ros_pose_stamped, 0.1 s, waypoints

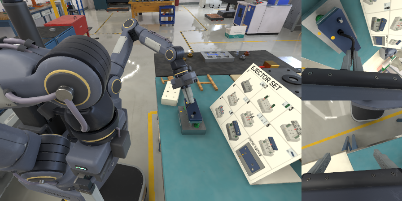R 302 -242 281, 0 0 -100, 0 100 0, 110. L 464 205 140, 42 -45 -78, 77 -28 58, 5. Base. Camera 424 -384 589, -19 76 -62, 97 22 -2
right_pose: {position: {x: 0.3021, y: -0.2417, z: 0.2808}, orientation: {x: 0.000, y: -1.000, z: 0.000, w: 0.001}}
right_gripper: {position: 0.1100}
left_pose: {position: {x: 0.4639, y: 0.2049, z: 0.1400}, orientation: {x: 0.798, y: 0.506, z: 0.062, w: 0.322}}
left_gripper: {position: 0.0052}
base: {forward: 0.0000, left: 0.0000, turn_left: 0.000}

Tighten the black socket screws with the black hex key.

right_pose: {position: {x: 0.3020, y: -0.2420, z: 0.2807}, orientation: {x: 0.000, y: -1.000, z: 0.000, w: 0.001}}
left_pose: {position: {x: 0.4634, y: 0.2038, z: 0.1365}, orientation: {x: 0.798, y: 0.508, z: 0.066, w: 0.318}}
left_gripper: {position: 0.0000}
base: {forward: 0.0000, left: -0.0007, turn_left: 0.000}
